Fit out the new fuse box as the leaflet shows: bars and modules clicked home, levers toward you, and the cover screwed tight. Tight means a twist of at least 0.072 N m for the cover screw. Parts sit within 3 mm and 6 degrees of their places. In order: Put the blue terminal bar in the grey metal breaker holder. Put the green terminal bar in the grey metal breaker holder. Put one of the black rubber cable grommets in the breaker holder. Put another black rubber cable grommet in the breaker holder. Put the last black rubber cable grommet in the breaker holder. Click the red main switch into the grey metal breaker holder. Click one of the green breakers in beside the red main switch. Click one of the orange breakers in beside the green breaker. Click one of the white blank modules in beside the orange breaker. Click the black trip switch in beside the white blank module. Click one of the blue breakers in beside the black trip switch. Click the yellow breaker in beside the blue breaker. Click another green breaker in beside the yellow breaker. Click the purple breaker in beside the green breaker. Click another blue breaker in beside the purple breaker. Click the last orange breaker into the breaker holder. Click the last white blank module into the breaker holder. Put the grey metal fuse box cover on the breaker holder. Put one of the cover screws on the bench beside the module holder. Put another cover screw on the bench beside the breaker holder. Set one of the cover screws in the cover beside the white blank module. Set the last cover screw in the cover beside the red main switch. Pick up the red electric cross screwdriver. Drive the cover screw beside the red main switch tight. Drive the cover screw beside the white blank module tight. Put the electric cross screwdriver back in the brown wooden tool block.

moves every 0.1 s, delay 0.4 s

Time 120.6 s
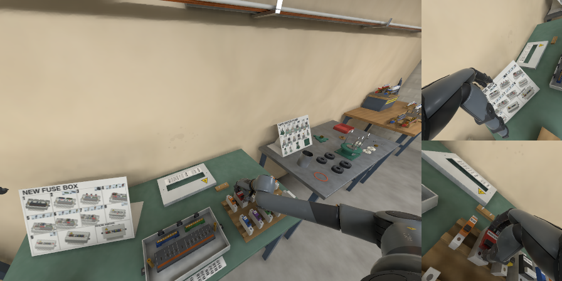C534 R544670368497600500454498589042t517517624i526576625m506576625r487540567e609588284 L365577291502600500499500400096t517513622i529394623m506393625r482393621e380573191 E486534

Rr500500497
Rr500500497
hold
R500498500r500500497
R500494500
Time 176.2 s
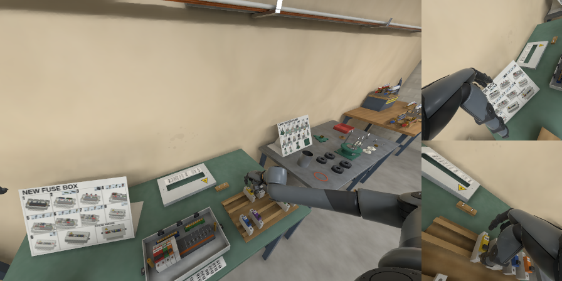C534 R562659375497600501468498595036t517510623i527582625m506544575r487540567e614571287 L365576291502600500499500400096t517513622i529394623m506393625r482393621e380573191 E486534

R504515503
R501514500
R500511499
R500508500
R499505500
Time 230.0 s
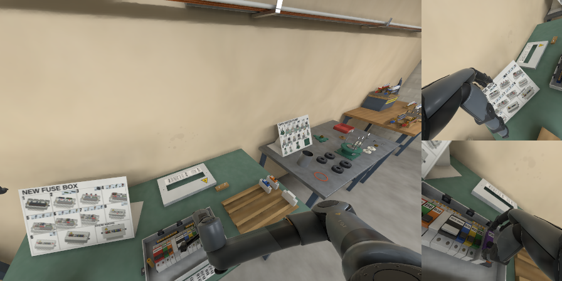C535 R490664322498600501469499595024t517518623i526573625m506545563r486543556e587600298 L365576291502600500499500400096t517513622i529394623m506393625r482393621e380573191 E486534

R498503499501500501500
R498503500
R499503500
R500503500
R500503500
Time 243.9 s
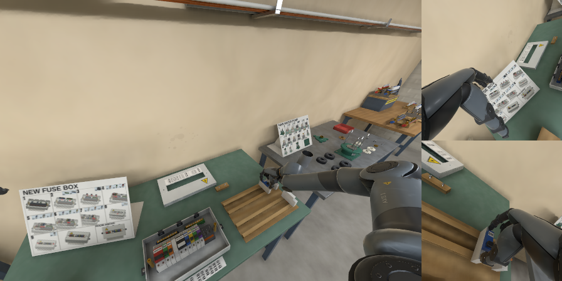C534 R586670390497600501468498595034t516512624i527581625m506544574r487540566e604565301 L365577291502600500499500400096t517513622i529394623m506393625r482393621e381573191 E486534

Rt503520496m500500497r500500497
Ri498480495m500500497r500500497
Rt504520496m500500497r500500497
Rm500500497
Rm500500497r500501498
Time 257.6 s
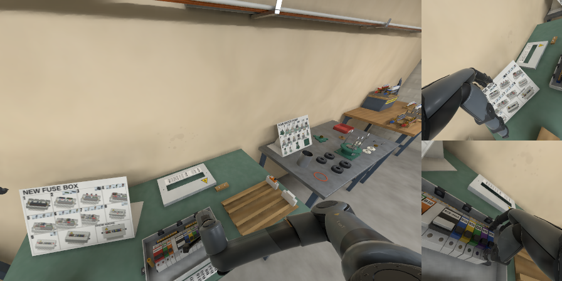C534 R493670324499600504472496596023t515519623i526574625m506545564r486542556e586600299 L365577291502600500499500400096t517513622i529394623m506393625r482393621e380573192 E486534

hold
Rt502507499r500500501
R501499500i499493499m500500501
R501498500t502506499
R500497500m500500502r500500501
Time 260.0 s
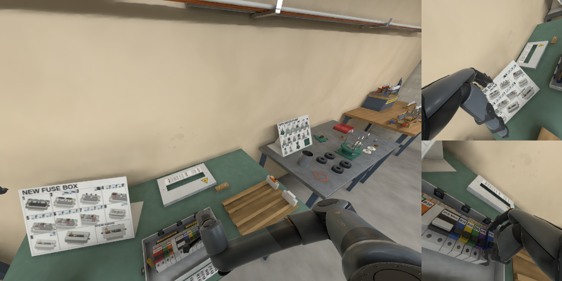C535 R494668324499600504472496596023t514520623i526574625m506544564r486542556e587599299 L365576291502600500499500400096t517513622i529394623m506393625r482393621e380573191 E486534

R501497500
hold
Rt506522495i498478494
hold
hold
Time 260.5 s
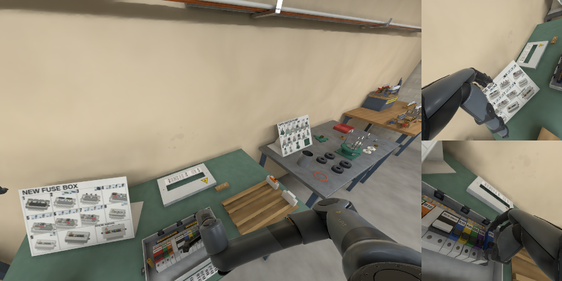C535 R494666324499600505472495596023t513520623i526574625m506544564r486542556e588598299 L365576291502600500499500400096t517513622i529394623m506393625r482393621e380573191 E486534

R499500500
R498500500499501501500
R499501500
R500503499
R500504499
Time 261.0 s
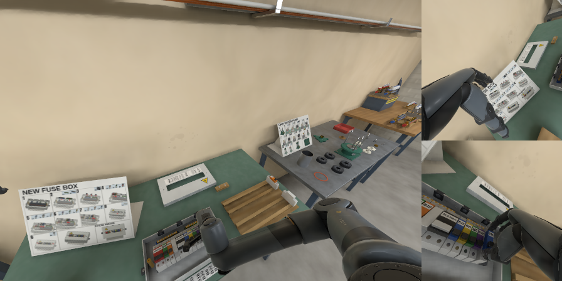C535 R494666324499600504472496596023t514520623i526574625m506544564r486542556e587598299 L365576291502600500499500400096t517513622i529394623m506393625r482393621e380573191 E486534

R500503500
R500503500
R500503500
hold
R500500500
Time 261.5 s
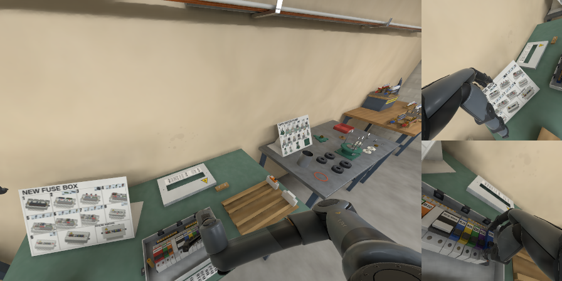C535 R493667324499600504473496596023t514520623i526574625m506544564r486542556e587599299 L365576291502600500499500400096t517513622i529394623m506393625r482393621e380573191 E486534

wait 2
R500501500
R500502500
R500503500
R500504500
R500504500
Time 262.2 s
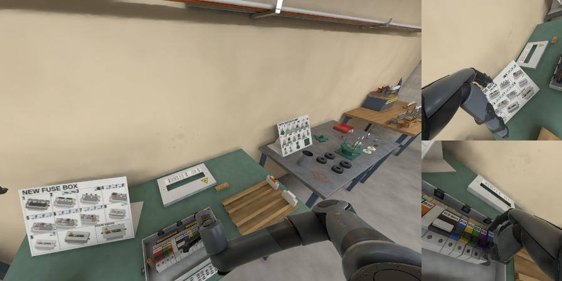C535 R493668324499600504473496596023t514520623i526574625m506544564r486542556e587599299 L365576291502600500499500400096t517513622i529394623m506393625r482393621e380573191 E486534

R500504500
R500505500
R500506500
R500507500
R500508500
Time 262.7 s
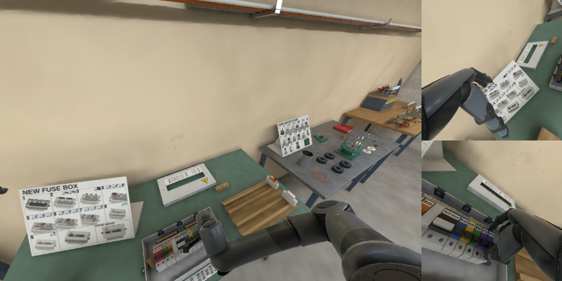C534 R493669324498600504473496596023t514520623i526574625m506544564r486542556e586600299 L365576291502600500499500400096t517513622i529394623m506393625r482393621e380573192 E486534

R500510500
R500511500
R501512500e498502500
R501513500e498502500
hold
R501513500
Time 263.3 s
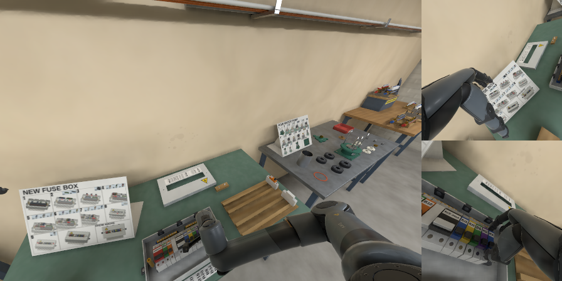C534 R493670324498600503473496596023t513520623i526574625m506544564r486542556e586600299 L365576291501600500499500400096t517513622i529394623m506393625r482393621e380573192 E486534

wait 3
R501511500t505517497i499483496m500501500
R501509500t504514498i499487497
R501506500t504511499i499489498
R501504500t504510499i499491498
R500502500t504508500i500492499
R500500499i499493499
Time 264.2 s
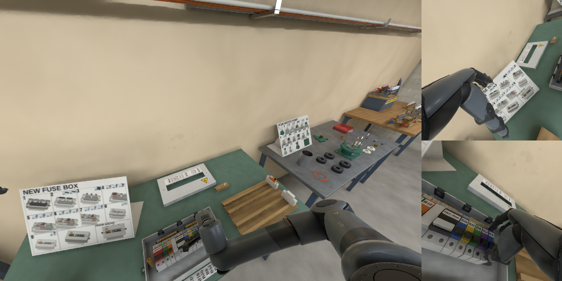C534 R493670324498600503473497596023t513519623i526573625m506545563r486542556e586600300 L365576291502600500499500400096t517513622i529394623m506393625r482393621e380573192 E486534

R500500499t503507499i500494499m500499501r500500501
Rm500499502r500500502
Rt502506499i499494499m500499503
Rr500499502
Rm500500502r500499502
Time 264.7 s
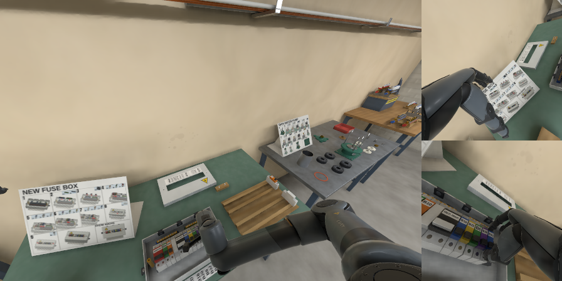C535 R493669324499600503473496596025t514518624i526574625m506545563r486542556e586599299 L365576291502600500499500400096t517513622i529394623m506393625r482393621e380573191 E486534

Rt502506500i500495500
Rm500500501
Ri500495499m500500501r500500501
R500499500
hold
R500499500t502505499
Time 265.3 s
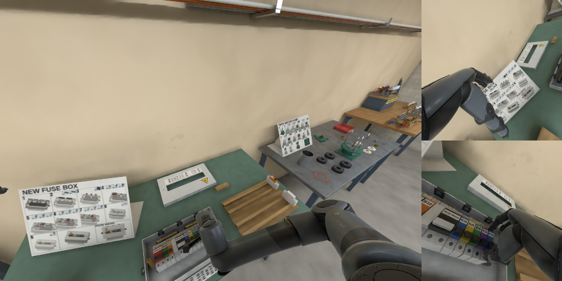C534 R493669324498600504473496596024t514518624i526575625m506544568r487541560e587600299 L365576291502600500499500400096t517513622i529394623m506393625r482393621e380573191 E486534

R500498500
hold
R500498500
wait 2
Rt500503500i500497500
Rt499500500i500501500
Rt500499500
Rt500498500i500502500
Ri500502500
Rt500497500i500503500
Rt501494500i500505500m500500503r500499502
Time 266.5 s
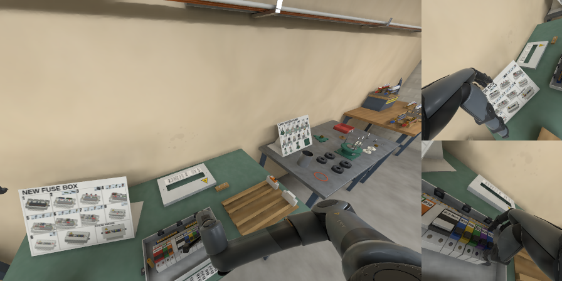C535 R493669324498600504473496596026t514517623i526576625m506544568r487541561e587599299 L365576291502600500499500400096t517513622i529394623m506393625r482393621e380573191 E486534

Rt502495500m500500505r500499504
Rm500500505r500499505
Rt502499500m500500504
R500498500r500500502
R500495500r500500501
R501490501
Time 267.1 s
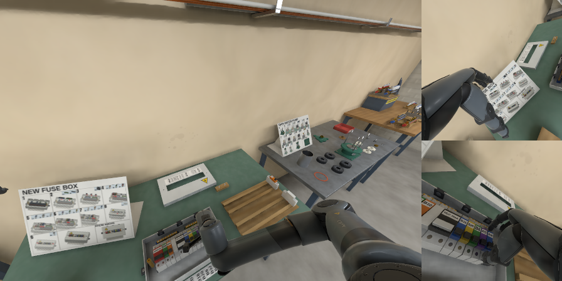C535 R493669324498600504473496596035t515511623i527581625m506544572r487540563e587599299 L365576291502600500499500400096t517513622i529394623m506393625r482393621e380573191 E486534

R503483502500499500500
R512480508499498501500e516481503
R527483518498496501500e527470501
R537488525497497501500e532466496
R541495528e530469492
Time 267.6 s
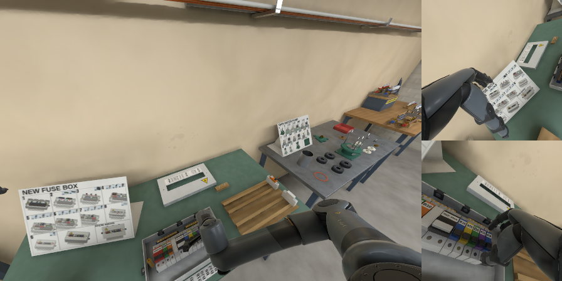C535 R494665324498600504473496596036t517511623i527582625m506544575r487540566e588598299 L365576291502600500499500400096t517513622i529394623m506393625r482393621e380573191 E486534

R542499528
R543500529
R542500529
R541500528
R541500528e513477492
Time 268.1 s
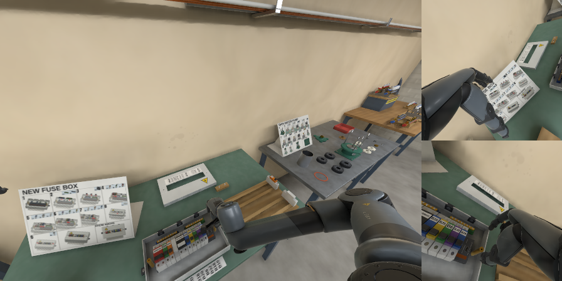C535 R510659335497600501469499595036t517511623i527582625m506544575r487540566e603582297 L365576291502600500499500400096t517513622i529394623m506393625r482393621e380573191 E486534

R542500529e510478493
R542499530e508481493
R541499528
R541500527
R541499527
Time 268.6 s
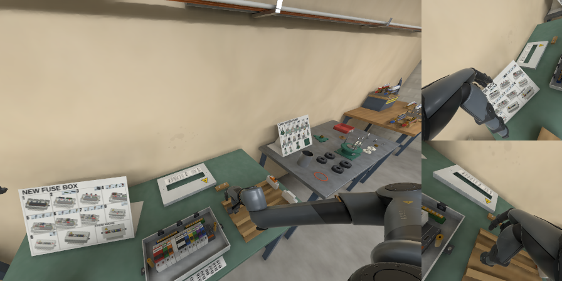C534 R532659351497600501469499595036t517511623i527582625m506544575r487540566e612569291 L365576291502600500499500400096t517513622i529394623m506393625r482393621e380572191 E486534

R541499528
R543500529
R543501529
R542500528
R541500527
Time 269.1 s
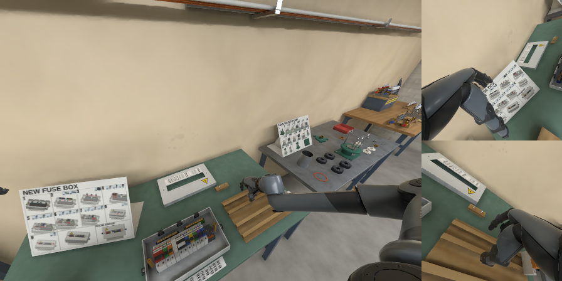C534 R554659366497600500469499595036t517511623i527582625m506544575r487540566e614563289 L365577291502600500499500400096t517513622i529394623m506393625r482393621e381573191 E486534

R542501528e489489517
R537500526
R528499521
R522501515
R519501513
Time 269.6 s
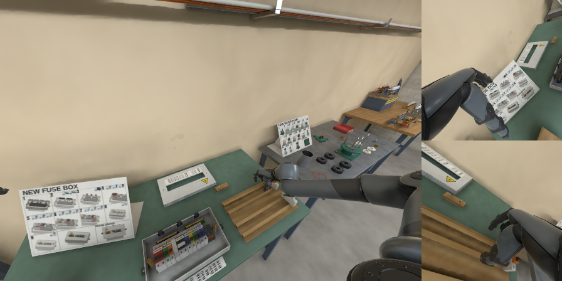C534 R577660381497600500469499595036t517511623i527582625m506544575r487540566e611559294 L365577291502600500499500400096t517513622i529394623m506393625r482393621e380573191 E486534

R524502515
R530506519500500499500
R526510518e479518517 Le500500499
R516515510e493525505
R510517503e499523499
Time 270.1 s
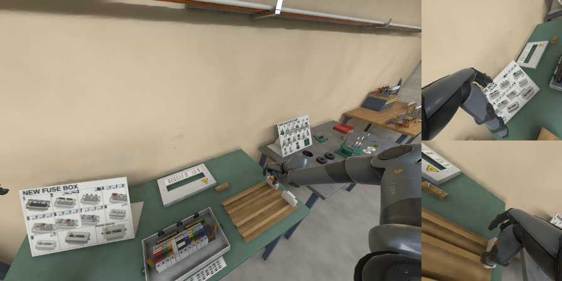C534 R591661391496600501469498595036t517511623i527582625m506544575r487540566e599552306 L365577291502600500499500400096t517513622i529394623m506393625r482393621e381573191 E486534

R504515500e501520498
R501513499e502516497
R500511500
R500507500
R500503501
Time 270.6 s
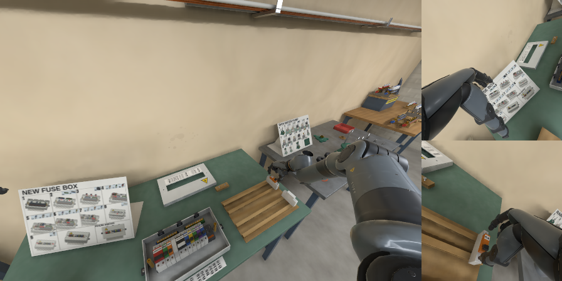C535 R600667397497600500469499595036t517511623i527582625m506544575r487540566e593562310 L365577291502600500499500400096t517513622i529394623m506393625r482393621e380573191 E486534

hold
hold
Ri500501500
hold
hold
